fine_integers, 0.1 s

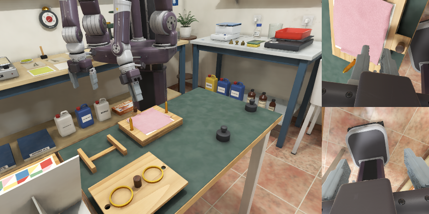R 328 -122 160, 0 0 -100, 0 -100 0, 94. L 319 130 113, 21 31 -93, -49 -78 -38, 22. Base. Camera 1038 473 490, -83 -28 -48, -29 96 -5
32786,-12168,16006,31416,0,-32,9400,31937,13001,11344,-26560,7725,-1668,2214,0,0,0

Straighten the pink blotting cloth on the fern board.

32812,-12191,15998,31416,1,-42,9400,31962,13015,11290,-26545,7698,-1604,2214,-1,6,1
